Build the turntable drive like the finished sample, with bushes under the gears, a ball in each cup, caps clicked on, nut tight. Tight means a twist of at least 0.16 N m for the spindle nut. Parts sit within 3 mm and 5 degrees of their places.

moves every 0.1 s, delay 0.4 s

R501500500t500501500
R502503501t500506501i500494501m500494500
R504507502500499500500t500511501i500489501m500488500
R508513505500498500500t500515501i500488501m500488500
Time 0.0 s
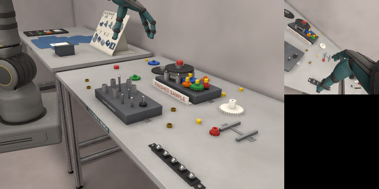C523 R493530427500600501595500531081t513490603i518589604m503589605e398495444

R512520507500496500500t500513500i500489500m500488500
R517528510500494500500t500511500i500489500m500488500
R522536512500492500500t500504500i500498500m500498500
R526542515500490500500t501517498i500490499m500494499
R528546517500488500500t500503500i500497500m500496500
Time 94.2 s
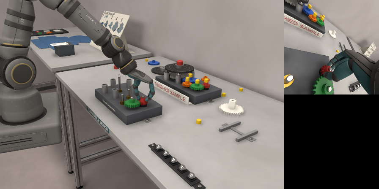C523 R501595469501600500599499485020t513520605i518553605m503552605e415498457

hold
R500497500
R501493500
R501486499
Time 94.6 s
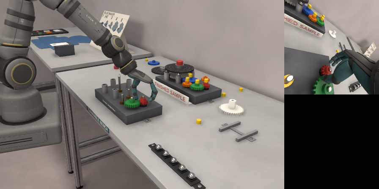C523 R501595469501600500599499485041t513512604i518565605m503566605e415498457

R502479499
R506473494
R511468488500499500500
R520472478500498500500
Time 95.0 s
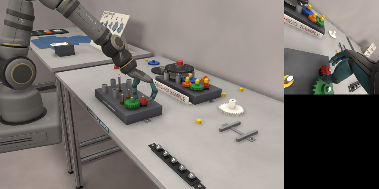C523 R501593469501600500599499485041t513512604i518565605m504566605e414498456

R529480469
R536489461501497500500
R540495456501497500500
R540496455501496500500
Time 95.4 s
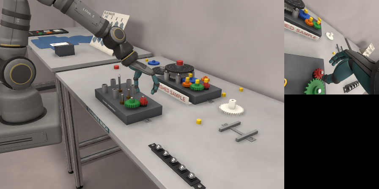C523 R504584466501600500599499486041t513512604i518565605m504566605e412496452

R540497456500496500500
R538498460500496499500
R535499464500497499500
R531499469
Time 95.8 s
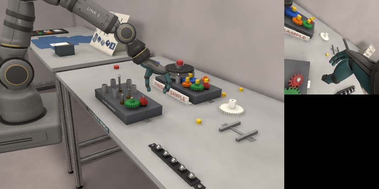C523 R515581454500600501599500489041t513512604i518565605m504566605e419498452

R526499475
R519499481
R513500487
R507500491
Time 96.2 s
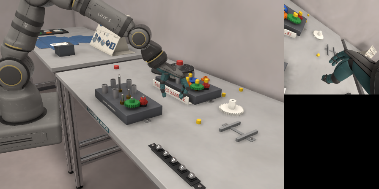C523 R527581442500600501600500492041t513512604i518565605m504566605e429502448

hold
hold
hold
hold
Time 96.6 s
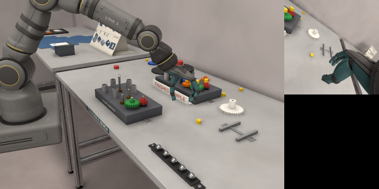C523 R532581437500600501600500493041t513512604i518565605m504566605e433505446

R500496500e500497500
R500489500e500490500
R500479500e500481500
R500471500e499474500
R500467500e499471500
R500467500e499471500
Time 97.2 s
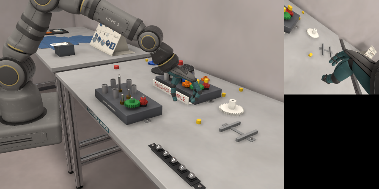C523 R532580436501600501600499493041t513512604i518565605m504566605e433504446

R500470500e500472500
R500475500e501473500
R500482500e503476500
hold
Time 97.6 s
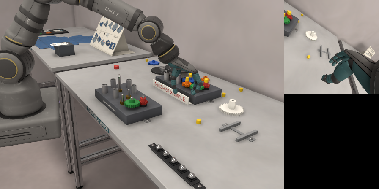C523 R532571436501600501600499493041t513512604i518565605m504566605e433496446

hold
hold
hold
hold
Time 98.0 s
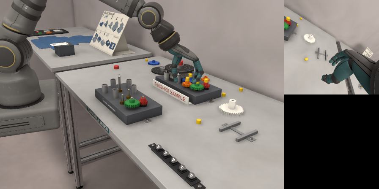C523 R532564436501600501600499493041t513512604i518565605m504566605e433488446

B501506504
B503518511
B505533520
R500499504 B507545528
B508555534
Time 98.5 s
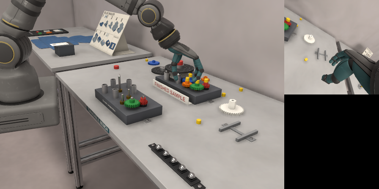C523 R532563436501600501600499493041t513512604i518565605m504566605e433487447

B509562538
B510566541
B510566541
B509561538
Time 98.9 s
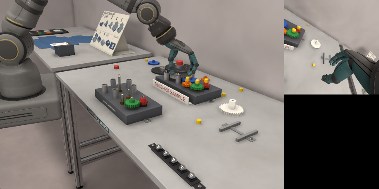C523 R530563459501600501600499499041t513512604i518565605m504566605e430487466

B508553533
B506542526
B504530518
B502515509
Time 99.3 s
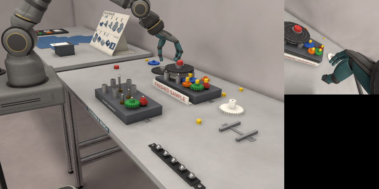C523 R522563501501600501600499510041t513512604i518565605m504566605e422488497

hold
hold
hold
hold
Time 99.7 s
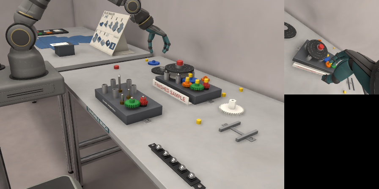C523 R514563526501600500599499516041t513512604i518565605m504566605e416488512

hold
hold
hold
hold
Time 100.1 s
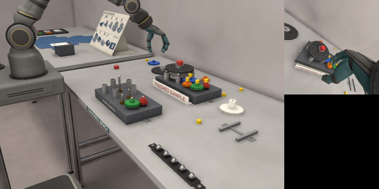C523 R514563526501600501599499516041t513512604i518565605m504566605e416487512

B501500500
B502500500
B503500500
B504500500
B506500500
B507500500
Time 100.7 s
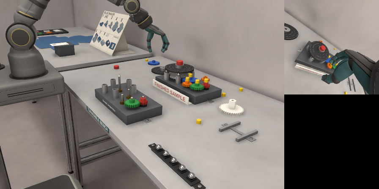C523 R515563526501600501599499516041t513512604i518565605m504566605e417487512

B507500500
B508500500
B509500500
B510500500
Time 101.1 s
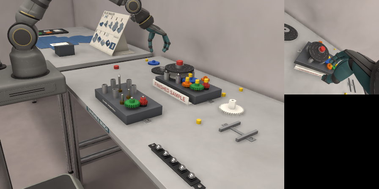C523 R517563527501600501599499516041t513512604i518565605m504566605e418487513

B511500500
B512500500
B512500500
B513500499
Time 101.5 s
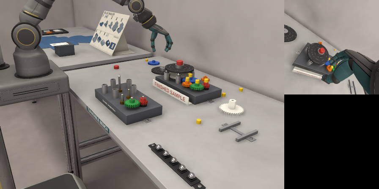C523 R519563529501600501599499516041t513512604i518565605m504566605e421487515

B514500499
B515500500
B515500500
B516500500
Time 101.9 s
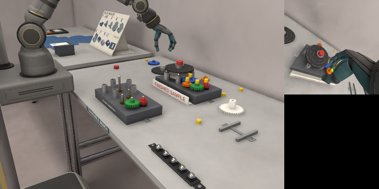C523 R524563531501600501599499516041t513512604i518565605m504566605e425487517

B516500500
B517500500
B517499500
B518499500
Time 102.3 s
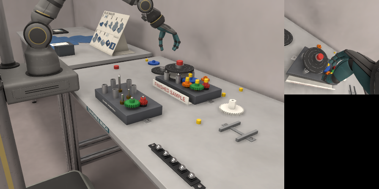C523 R529563534501600501599499516041t513512604i518565605m504566605e431487520

B518500499
B519500499
B519500500
B519500500
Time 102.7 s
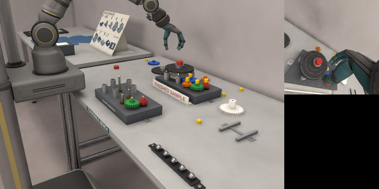C523 R535563538501600501599499516041t513512604i518565605m504566605e437487524

B518500500
B518500500
B519500500
B519500499
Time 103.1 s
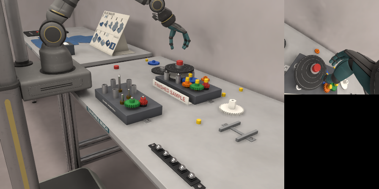C523 R541563542501600501599499516041t513512604i518565605m504566605e443487528

B519500499
B519500500
B519500500
B518500500
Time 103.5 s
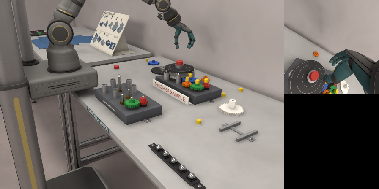C523 R548563545501600501599499516041t513512604i518565605m504566605e449487532

B517500500
B517499500
B517499500
B516500499
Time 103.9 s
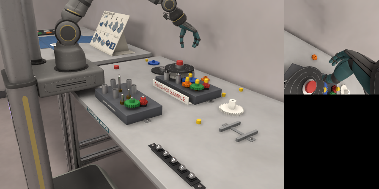C523 R554563549501600501599499516041t513512604i518565605m504566605e456487536

B516500499
B515500500
B515500500
B514500500
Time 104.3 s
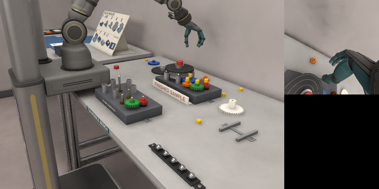C523 R560563552501600501599499516041t513512604i518565605m504566605e461487539

B513500500
B512500500
B512500500
B511500500
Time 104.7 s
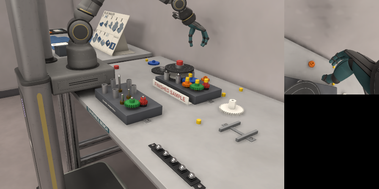C523 R565563556501600501599499516041t513512604i518565605m504566605e467487542

B510500500
B509500499
B508500500
B507500500
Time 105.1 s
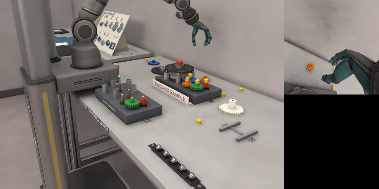C523 R569563558501600501599499516041t513512604i518565605m504566605e471487545

B506500500
B505500500
B504500500
B503500500
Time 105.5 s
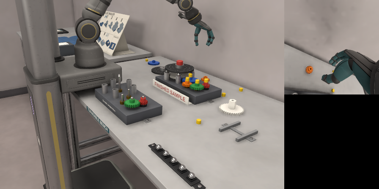C523 R572563560501600501599499516041t513512604i518565605m504566605e473487546

hold
B501500500
hold
hold
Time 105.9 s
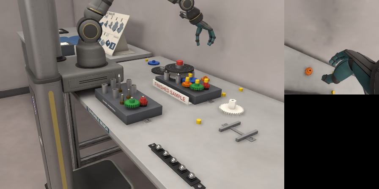C523 R573563561501600501599499516041t513512604i518565605m504566605e475487547

hold
R501503500
R502508501
R505515503500499500500
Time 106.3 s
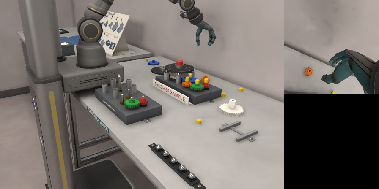C523 R573563561501600501599499516041t513512604i518565605m504566605e475487547

R508521504
R512530505500498500500
R515537505500498500500
R515546505500497500500
R514551506500497500500
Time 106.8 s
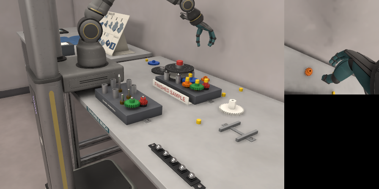C523 R574566561501600501599499516041t513512604i518565605m504566605e477489548

R511551505500497500500
R508548504501497500500
R505540502
R503533501500498500500
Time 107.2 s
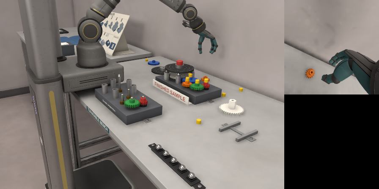C523 R578578563500600500598500519041t513512604i518565605m504566605e485495548

R502523501500499500500
R501516500
R500508500
hold
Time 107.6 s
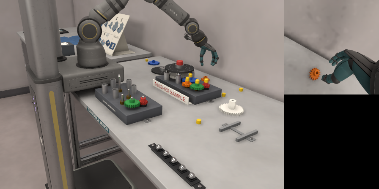C523 R581593564500600501598500522041t513512604i518565605m504566605e492502547

hold
hold
R499502501
R499504501
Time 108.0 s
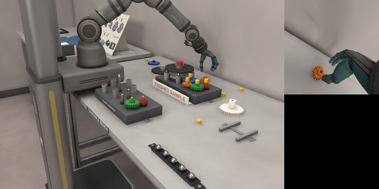C523 R581598564500600501597500522041t513512604i518565605m504566605e494504546

R498508502
R498511502
R497515502
R497518502
R497517502
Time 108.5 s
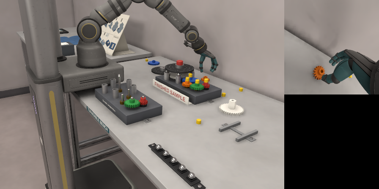C523 R581599565500600501597500522041t513512604i518565605m504566605e494505546

R498515502
R498511501
R499508500
hold
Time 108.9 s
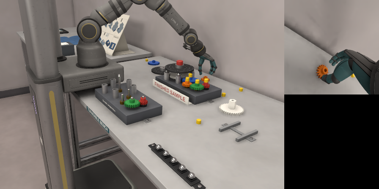C523 R580603565500600501598500522041t513512604i518565605m504566605e495507547

hold
hold
R500500500
hold
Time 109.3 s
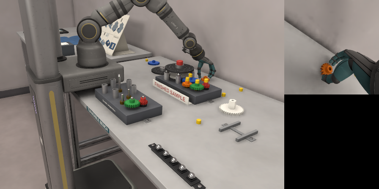C523 R579607566500600501597500522041t513512604i518565605m504566605e496508546

hold
Rt500506500i500496500m500495500
hold
Ri500496500m500495500
Rt500505500i500496501m500495500
Rt500504500m500495500
Rt500504500i500496500m500495500
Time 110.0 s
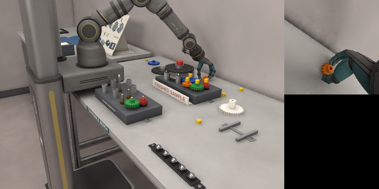C523 R579607566500600501597500522037t513515605i518564605m504564605e496509546

Rt500504500i500494500m500495500
Rt500505500i500494500m500495500
Ri500495500m500495500
Rt500504500i500494500m500495500
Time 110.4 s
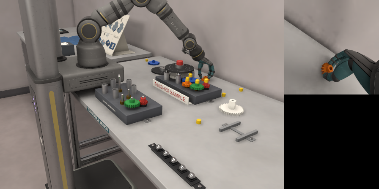C523 R579607566500600501597500522026t513520605i518559606m504558605e496509546

Rt499500500i500494500m499500500
Ri500494500
Rt500505499i500498499m500498499
Rt501511497i500496498m500496499
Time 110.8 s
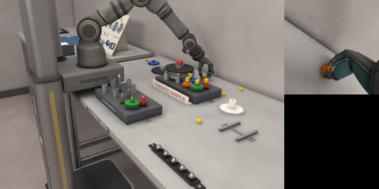C523 R579607566500600501597500522016t513524605i518553606m504553606e496509546

hold
Rt501510497i500496498
Rt501510497m501495498
hold
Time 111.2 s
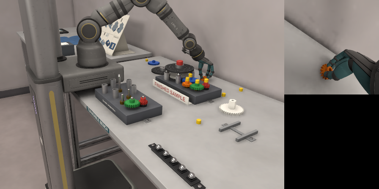C523 R579607566500600501597500522014t512524605i518549606m503552605e496509546

R500499500i499496499m501494498
R499495499
R499489499
R499481499i500495498
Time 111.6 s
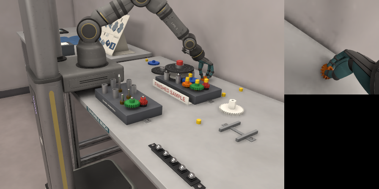C523 R579607566500600501597500522011t513527604i518548605m503552606e496509546

R499473500
R500464501t500510497m500494497
R501454501
R501445500
